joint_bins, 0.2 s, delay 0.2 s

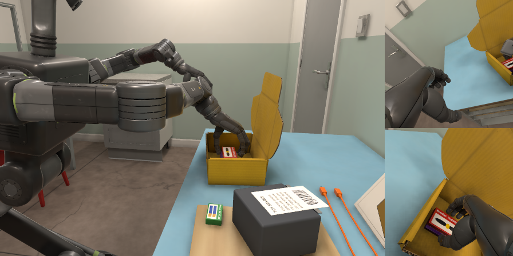R joints 99 9 -93 83 53 -78 79, 594 48 35, 0 0 -100, 100 -1 0, 53, tips 15 13 124, 21 80 125, 4 81 125, -12 81 121, -28 84 109. L joints 131 76 -105 127 70 -68 64, 484 291 171, 16 -13 -98, -98 -11 -14, 70, tips 15 -4 125, 21 -89 126, 4 -89 125, -13 -90 121, -27 -90 109. Torso joints 182. Base. Camera 508 -766 356, -4 96 -29, 100 4 0

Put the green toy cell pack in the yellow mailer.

134 128 134 128 134 123 123 142 128 128 128 128 128 128 128 128 128 128 128 128 128 128 128 128 128 128 128 128 128 128 185 128 128 128 128 128 128 128 128 128 128 128 128 128 128 128 128 128 128 128
